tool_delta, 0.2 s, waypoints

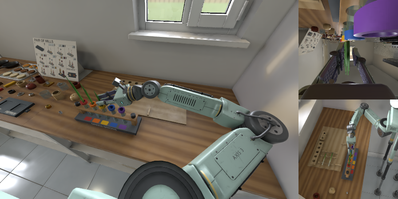R -220 340 333, -94 34 7, -7 0 -100, 20. Base. Camera 500, 0 71 71, 100 0 0

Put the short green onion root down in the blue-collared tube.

R502500472500500500500
